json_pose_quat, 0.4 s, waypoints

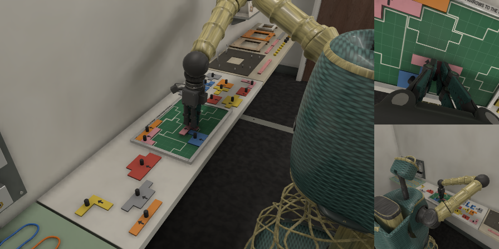R 561 -19 43, 5 0 -100, -12 -99 0, 12. Camera 242 836 657, 30 -76 -57, -93 -37 1
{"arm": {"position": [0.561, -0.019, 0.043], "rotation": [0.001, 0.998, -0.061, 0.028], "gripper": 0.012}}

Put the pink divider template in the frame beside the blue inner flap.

{"arm": {"position": [0.560, -0.018, 0.036], "rotation": [0.000, 0.998, -0.061, 0.029], "gripper": 0.007}}
